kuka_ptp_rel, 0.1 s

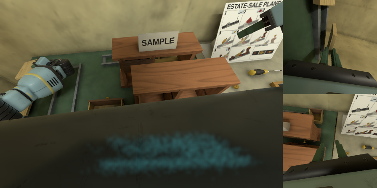R joints 69 82 -27 124 -95 89 19, 426 -403 304, 48 7 -87, 31 -94 10, 36. L joints 70 35 -72 62 -10 -92 19, 612 513 56, 32 92 -21, 7 20 98, 11. Torso joints 478. Base. Head -8 62. Camera 126 -8 529, 46 -6 -89, -13 -99 0

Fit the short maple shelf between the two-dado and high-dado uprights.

R: PTP_REL {A1 -0.02, A2 0.05, A3 0.01, A4 0.04, A5 0.03, A6 -0.03, A7 0.01}
L: PTP_REL {A1 0.30, A2 0.57, A3 0.24, A4 1.39, A5 0.13, A6 -0.81, A7 -0.71}
L: GRIP(0.0)
